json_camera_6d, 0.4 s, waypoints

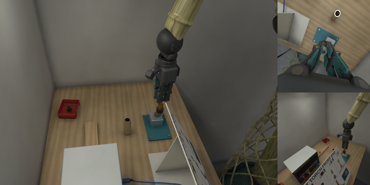R 89 13 930, -5 78 63, -33 -61 72, 14. Base. Camera 785, 4 -77 -63
{"arm": {"position": [0.089, 0.013, 0.930], "rotation": [-0.942, 0.173, -0.286, -0.331, -0.608, 0.722], "gripper": 0.014}, "base": [0.000, 0.000, 0.000]}

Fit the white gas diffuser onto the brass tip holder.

{"arm": {"position": [0.088, 0.020, 0.936], "rotation": [-0.943, 0.175, -0.283, -0.330, -0.609, 0.722], "gripper": 0.009}, "base": [0.000, 0.000, 0.000]}
